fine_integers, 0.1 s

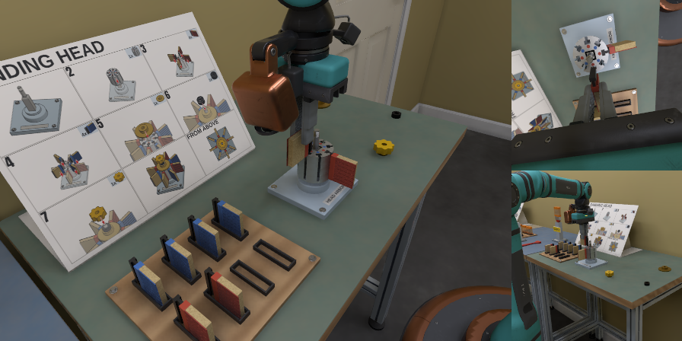R 384 387 138, 0 -1 -100, -91 -41 0, 10. Camera -6 640 408, 74 -33 -59, -43 -90 -4
38445,38684,13818,26328,-17042,35,976

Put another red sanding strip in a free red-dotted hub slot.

38455,38744,13246,26338,-17037,33,0
